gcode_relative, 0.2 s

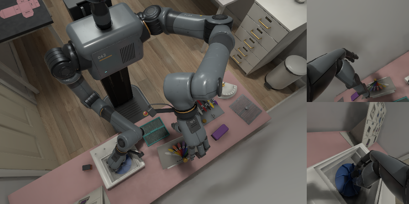R 489 -245 58, 1 0 -100, 28 -96 0, 10, tips 13 26 123, 25 61 124, 6 45 63, -14 43 56. L 589 12 462, 0 0 -100, -100 0 0, 96, tips 17 13 122, 29 -106 123, 6 -107 125, -18 -107 121. Base. Camera 612 -144 1043, -31 23 -92, 54 84 3

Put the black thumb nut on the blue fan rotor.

T1 G91 G1 X-0.5 Y-0.4 Z0.5 A0.0 B0.0 C0.0 S9.8
T1 M100 (thumb) -4.3 -10.6 2.0
T1 M100 (index) 1.0 8.5 2.5
